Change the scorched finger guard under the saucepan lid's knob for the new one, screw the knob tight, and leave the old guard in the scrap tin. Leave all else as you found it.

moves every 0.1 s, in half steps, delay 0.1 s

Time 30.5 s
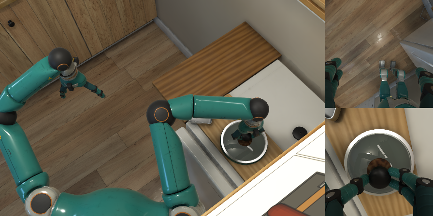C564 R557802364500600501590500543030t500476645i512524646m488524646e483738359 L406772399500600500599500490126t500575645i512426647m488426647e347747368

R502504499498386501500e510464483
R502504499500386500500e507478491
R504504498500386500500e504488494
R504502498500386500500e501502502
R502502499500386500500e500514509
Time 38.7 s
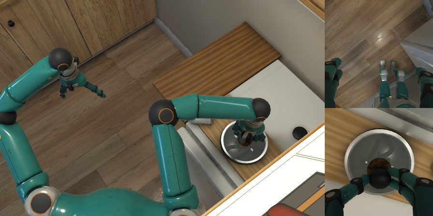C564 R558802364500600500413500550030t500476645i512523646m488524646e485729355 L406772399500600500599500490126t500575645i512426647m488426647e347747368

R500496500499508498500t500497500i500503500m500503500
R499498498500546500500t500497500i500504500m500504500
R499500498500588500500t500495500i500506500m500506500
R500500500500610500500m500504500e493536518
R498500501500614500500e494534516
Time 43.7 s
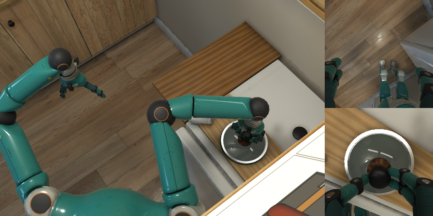C564 R557802364500600500595500470030t500476645i512523646m488523646e483740361 L406772399500600500599500490126t500575645i512426647m488426647e347747368

R499504498500384500500e504466483
R499504498500386500500e507464482
R499504498500386500500
R501504497498386501500e506486493
R502504499498386501500e502506504
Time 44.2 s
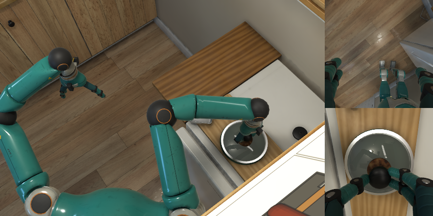C564 R558802363500600501573499569030t500476645i512524646m488523646e484731356 L406772399500600500599500490126t500575645i512426647m488426647e347747368

R500504500500386500500e501502502
R502504499500386500500e501500502
R502504499500384500500e503500501
R503504501500386500500e502506504
R503504501498386501500e502508504
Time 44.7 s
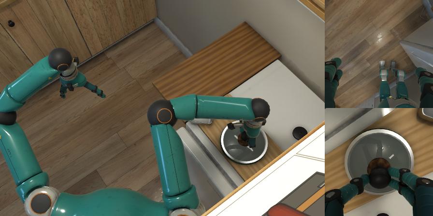C564 R558802363500600501476499597030t500476645i512523646m488523646e484731356 L406772399500600500599500490126t500575645i512426647m488426647e347747368

R503504501498386501500e503500501
R500504500500394500500
R500504500500432500500
R500504500500474500500
hold
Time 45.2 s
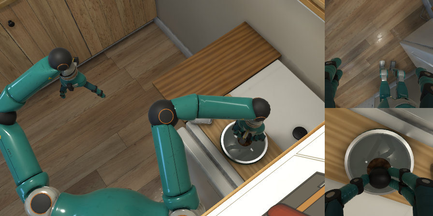C564 R558801364500600500412500548030t500476645i512523646m488523646e485729355 L406772399500600500599500490126t500575645i512426647m488426647e347747368

hold
R500494500
R500484500
R502470499
R500462500
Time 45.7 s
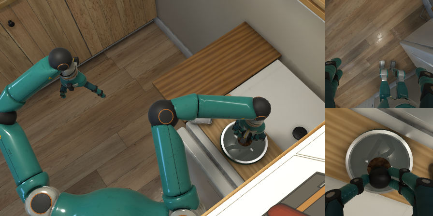C564 R558799364500600500412500548030t500476645i512523646m488523646e485728355 L406772399500600500599500490126t500575645i512426647m488426647e347747368

R501472502
hold
hold
hold
hold
hold
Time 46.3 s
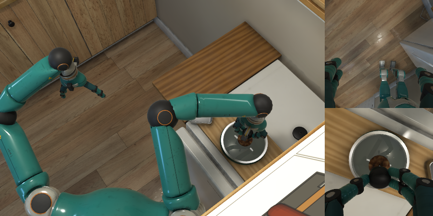C564 R558795364500600500412500548030t500476645i512523646m488523646e485726354 L406772399500600500599500490126t500575645i512426647m488426647e347747368

R500502500
hold
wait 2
R511500484500512500500
R524500466500522500500
R539502444500528500500
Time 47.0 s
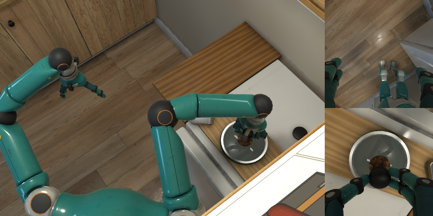C564 R559795363500600500414500551030t500476645i512523646m488523646e485726354 L406772399500600500599500490126t500575645i512426647m488426647e347747368

R547508432500528500500
R552516423500528500500e557492501
R553526421500528500500e564494501
R550538424499528498500e566504502
R542546432497528499500
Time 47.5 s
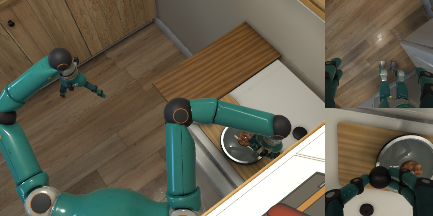C564 R571798345499600501430499571030t500476645i512523646m488523646e499725354 L406772399500600500599500490126t500575645i512426647m488426647e347747368

R530552452500526500500
R519554472500524500500
R508546488499516498500
R502532495
R500516500
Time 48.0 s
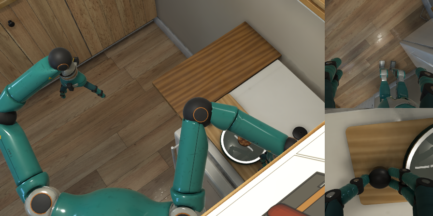C564 R578812333500600500447500585030t500476645i512523646m488523646e511730357 L406772399500600500599500490126t500575645i512426647m488426647e347747368

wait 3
Rt500514495i500490497m500489497
Rt500501500i500499500m500499500
Rt500499500i500501500m500501500
Rt500497500i500502500m500503500
Rt500497500i500504500m500504500
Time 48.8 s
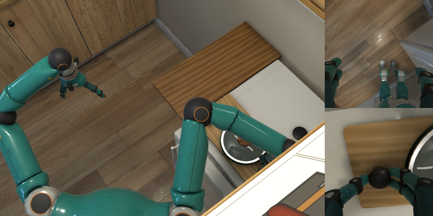C564 R578813333500600500448500585034t500474645i512525646m488525646e511731357 L406772399500600500599500490126t500575645i512426647m488426647e347747368

Rt500492500i500508500m500509500
Rt500484500i500517500m500516500
Rm500515500
Rt500490500i500510500m500510500
R500500500
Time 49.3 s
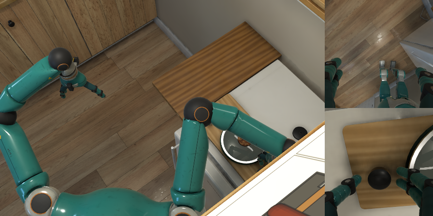C564 R578814333500600500447500585064t500459645i512541646m488540647e511731357 L406772399500600500599500490126t500575645i512426647m488426647e347747368

hold
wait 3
R500486500
R498462501
R488446518
R472446545
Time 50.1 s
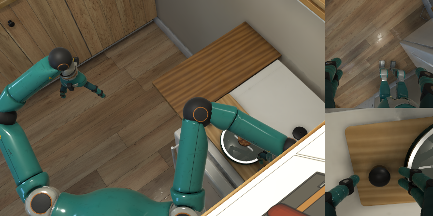C564 R578810333500600500447500585068t500457645i512542646m488542646e510730356 L406772399500600500599500490126t500575645i512426647m488426647e347747368

R454454570
R445466585e423502503
R443474590
R446478587
R453488573
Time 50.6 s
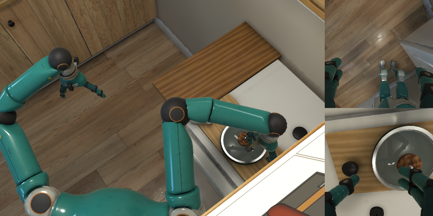C564 R567799351501600500447501585069t500456645i512542646m488542646e492729357 L406772399500600500599500490126t500575645i512426647m488426647e347747368

R465502554501500502500
R478508534
hold
hold
R500500500
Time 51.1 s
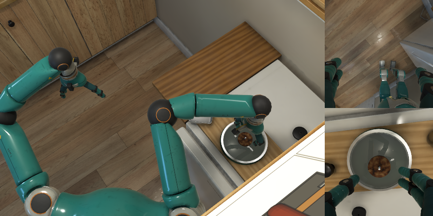C564 R558798364500600500447500585069t500456645i512542646m488542646e484733358 L406772399500600500599500490126t500575645i512426647m488426647e347747368

hold
R500510500
R499528498
R500540496
R500540496
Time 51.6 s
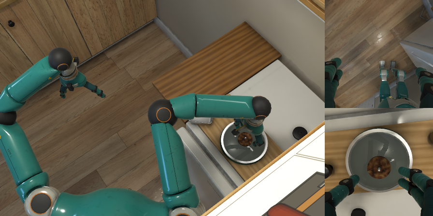C564 R558801364500600500447500585069t500456645i512542646m488542646e484734358 L406772399500600500599500490126t500575645i512426647m488426647e347747368

R498536496
R497530499
R500520500e501504502
R500512500
R500506500
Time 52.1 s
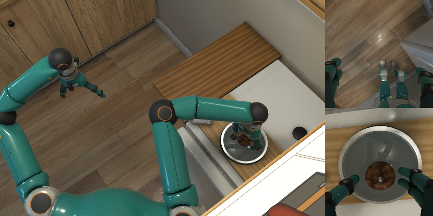C564 R558810363500600500447500585069t500456645i512542646m488542646e484738360 L406772399500600500599500490126t500575645i512426647m488426647e347747368

hold
hold
Rt500505500i500495500m500496500
Rt500512500i500488500m500488500
Rt500512500i500488500m500488500
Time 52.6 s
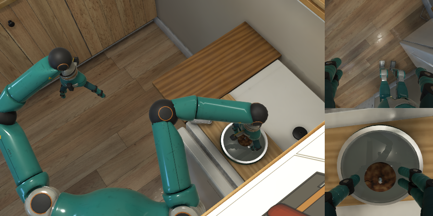C564 R558810363500600500447500585065t500459645i512540646m488541646e484738360 L406772399500600500599500490126t500575645i512426647m488426647e347747368

Rt500512500i500488500m500488500
Rt500503500i500498500m500497500
Rt500503499i500498499m500498499
Rt500508498i500494499m500494499
Rt500511497i500491498m500491498
hold
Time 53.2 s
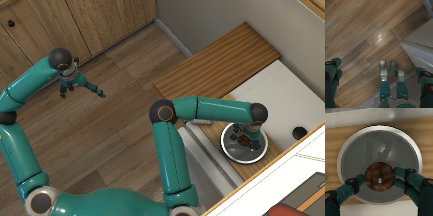C564 R558810363500600500447500585049t500468645i512533646m488534646e484738360 L406772399500600500599500490126t500575645i512426647m488426647e347747368

Rt500511498i500489499m500489499
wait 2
R499484498m500490498
R498466501
R486452513
R467452525
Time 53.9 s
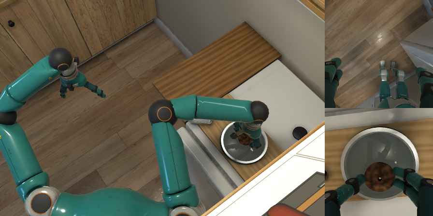C564 R558805363500600500447500585048t500467645i512532647m488533647e484737359 L406772399500600500599500490126t500575645i512426647m488426647e347747368

R447468543
R431488556500498500500
R423500564e439516485
R423504564e445516484
R422504562e451520486
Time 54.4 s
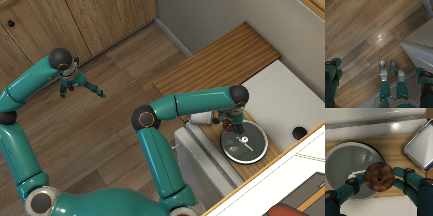C564 R541800377500600500447500585048t500467645i512532647m488533646e471738356 L406772399500600500599500490126t500575645i512426647m488426647e347747368

R424504561e455520487
R429506557
R436508554500498500500
R449508544
R463510531
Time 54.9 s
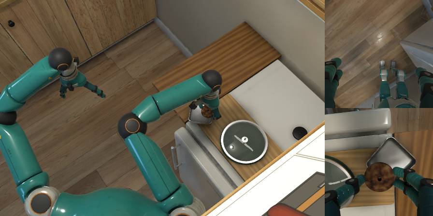C564 R522802392501600499446501584047t500467645i512532647m488533646e459743352 L406772399500600500599500490126t500575645i512426647m488426647e347747368

R480506515
hold
hold
hold
hold
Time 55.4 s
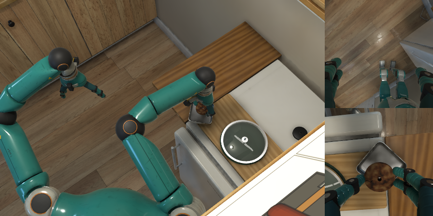C564 R519803395500600500446501584047t500467645i512532647m488533646e457746352 L406772399500600500599500490126t500575645i512426647m488426647e347747368

R498518501
R496538500501498502500
R496546500
R498542501e494516502
R498534501e496510502
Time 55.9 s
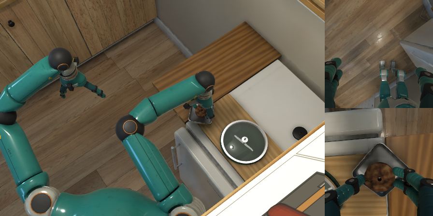C564 R518810395499600500445500584047t500467645i512532647m488533646e456749353 L406772399500600500599500490126t500575645i512426647m488426647e347747368

R499524498
R499518498
R500510500t500509498i500493498m500494499
R500504500t500503500i500498500m500498500
Rt500499500i500501500m500501500
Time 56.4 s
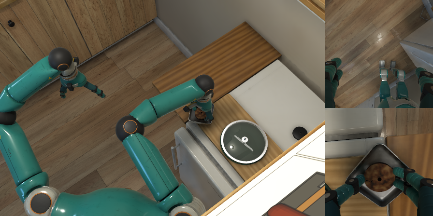C564 R518815395499600500445500584048t500467645i512532647m488533647e456751353 L406772399500600500599500490126t500575645i512426647m488426647e347747368

Rt500498500i500502500m500502500
Rt500497500i500503500m500503500
Rt500496500i500504500m500504500
Ri500504500m500503500
hold
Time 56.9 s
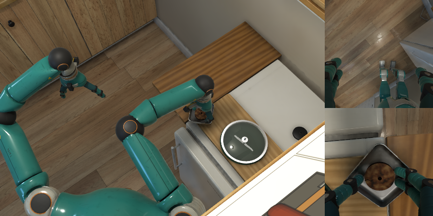C564 R518815395499600500445500584056t500463646i512536647m488537647e456751353 L406772399500600500599500490126t500575645i512426647m488426647e347747368

hold
Rt500499500
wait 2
R502474499
R507452497t500496500i500504500m500504500
R538450492t500495500i500505500m500505500
R573466483t500495500e549470518
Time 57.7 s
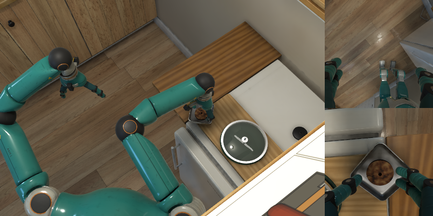C564 R518810395500600500445500584060t500461646i512538647m488538647e456749353 L406772399500600500599500490126t500575645i512426647m488426647e347747368

R600484479500502500500e568474527
R607496476e576484530
R610502472e583490530
R609504470e585492526
R611502469e589494520
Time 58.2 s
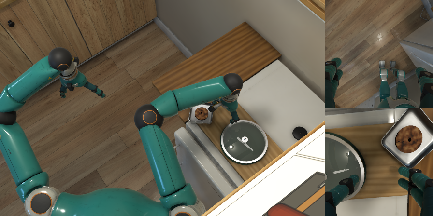C564 R543806389499600500446500584069t500456646i512542647m488542647e474743360 L406772399500600500599500490126t500575645i512426647m488426647e347747368

R610502472e592496517
R610506472499502498500e596500511
R611502474
R607508471
R608500473
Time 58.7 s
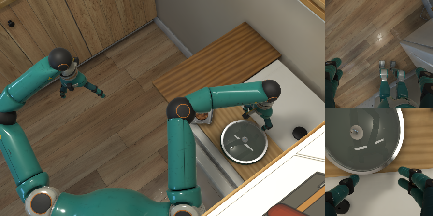C564 R573807381500600500446500584069t500456646i512542647m488542647e500743364 L406772399500600500599500490126t500575645i512426647m488426647e347748368

R609502475
R610502477e608510477
R603502477
R593504479502502499500
R575508483
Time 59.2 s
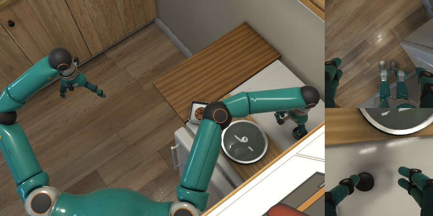C564 R602807374500600500446500584069t500456646i512542647m488542647e529746359 L406772399500600500599500490126t500575645i512426647m488426647e347747368

R555510487
R529506492
hold
R500500500
hold
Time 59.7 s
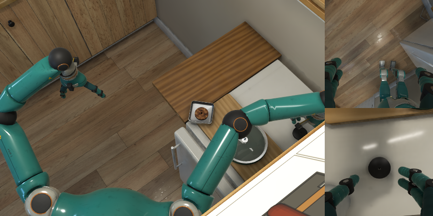C564 R614809371500600500447500585069t500456646i512542647m488542647e541750354 L406772399500600500599500490126t500575645i512426647m488426647e347747368

R500504500
R503518501
R504534500
R504542500e503516503
R500542500e500514504
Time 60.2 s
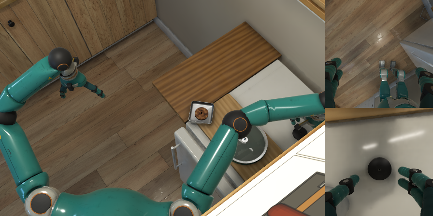C564 R615813371500600500447500585069t500456646i512542647m488542647e542752355 L406772399500600500599500490126t500575645i512426647m488426647e347747368

R500534500
R500528500
R501516502
R500510500
R500506500
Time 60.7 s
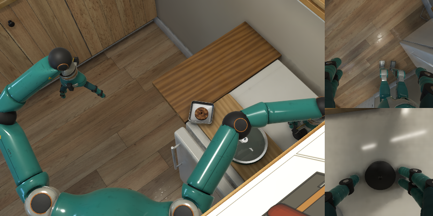C564 R615821372500600500447500585069t500456646i512542647m488542647e542756355 L406772399500600500599500490126t500575645i512426647m488426647e347747368

Ri500501500m500501500
hold
Rt500509500i500492500m500492500
Rt500512500i500488500m500488500
Rt500512500
Rt500512500i500488500m500488500
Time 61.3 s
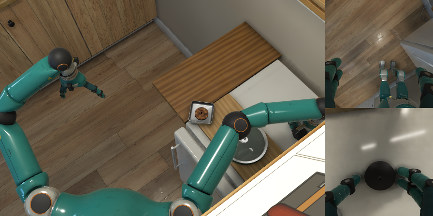C564 R615821372500600501447499585060t500461646i512538646m488538647e542756355 L406772399500600500599500490126t500575645i512426647m488426647e347747368

Rt500502500i500499500m500498500
Rt500506498i500496499m500496499
Rt500511497i500493498m500493498
Rt500513497i500492499m500492499
Ri500491499m500491499
R500494500
R500478500t500512498m500490499
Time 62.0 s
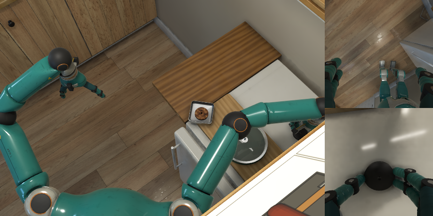C564 R615821372500600500447500585048t500467645i512532646m488532646e542756355 L406772399500600500599500490126t500575645i512426647m488426647e347747368

R488458498
R467444495
R445444493e442450516
R424454491e422448521
R413464490e409456522
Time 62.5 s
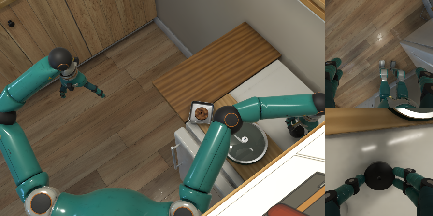C564 R606809370500600501447499585048t500467645i512532646m488532647e535748357 L406771399500600500599500490126t500575645i512426647m488426647e347747368

R407470486e405464517
R405472487e404468511
R405472487e407472506
R406474488e407476501
R405480487e407482497
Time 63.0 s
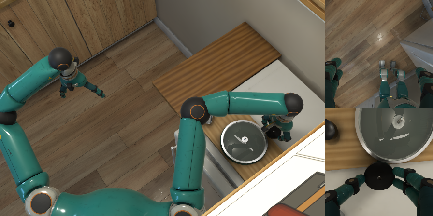C564 R581801367501600501447500585048t500467645i512532646m488532647e509738361 L406771399500600500599500490126t500575645i512426647m488426647e347747368

R409488485e410488493
R416496486e417494490
R432504490e435500491
R454514494e459506496
R475514498
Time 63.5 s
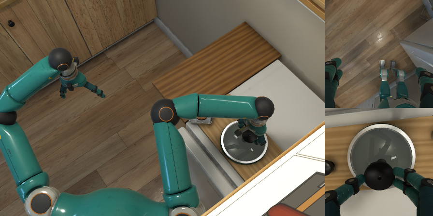C564 R560800364501600501447500585048t500467645i512532646m488532647e486735359 L406772399500600500599500490126t500575645i512426647m488426647e347747368

hold
hold
hold
R502504499
R503508501
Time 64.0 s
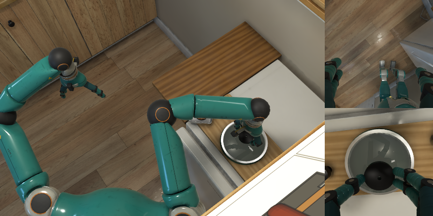C564 R558801363500600500447500585048t500467645i512532646m488532647e483736359 L406772399500600500599500490126t500575645i512426647m488426647e347747368

R503512501
R500514500
R499516498
R500514500
R500516500
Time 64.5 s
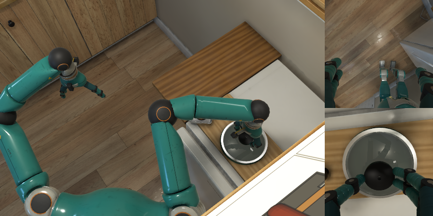C564 R558805363500600500447500585048t500467645i512532646m488532647e484738360 L406772399500600500599500490126t500575645i512426647m488426647e347747368

R500520500
R500520500
R500516500
hold
hold
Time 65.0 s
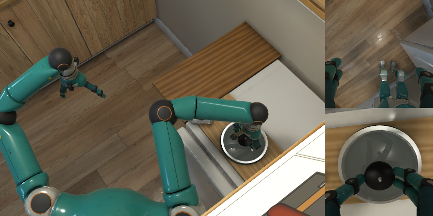C564 R558809363500600500447500585048t500467645i512532646m488532647e484740361 L406772399500600500599500490126t500575645i512426647m488426647e347747368

hold
Rt500506499i500495499m500495499
R500500500t500499500i500499500m500499500
Rt500498500i500502500m500502500
Rt500498500i500503500m500503500
Rt500497500i500504500m500504500
Rt500493500i500508500m500508500
Rt500492500
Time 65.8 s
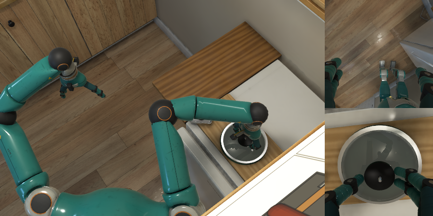C564 R558809363500600500447500585055t500463646i512536646m488536647e484740361 L406772399500600500599500490126t500575645i512426647m488426647e347747368

hold
Rt500497500
hold
Ri500501500
hold
R500486500
R500462500
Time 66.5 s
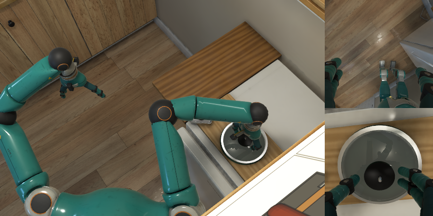C564 R558809363500600500447500585068t500457646i512542646m488542647e484740361 L406772399500600500599500490126t500575645i512426647m488426647e347747368

R508450483
R525452457
R542468432t500505500i500495500m500495500e545462487
R553488416e561466489
R557504410t500505500i500495500m500495500e570474491
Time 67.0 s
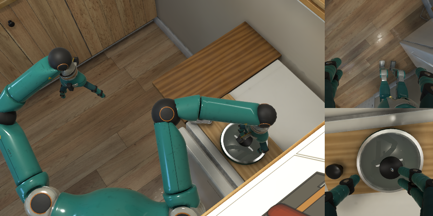C564 R563799355500600500447500585067t500457646i512542646m488541647e488733358 L406772399500600500599500490126t500575645i512426647m488426647e347747368

R559508414
R550512428t500507499i500495499m500495499
R535520450t500501500i500499500m500499500
R521518469
R510510487
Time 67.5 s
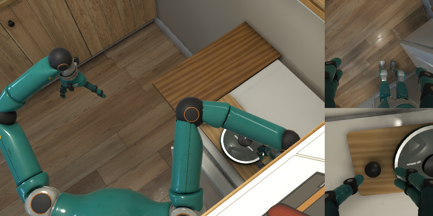C564 R576802335500600501447499585053t500465645i512535646m488535646e506728356 L406772399500600500599500490126t500575645i512426647m488426647e347747368

Rm500501500
hold
hold
R502514499
R506530498
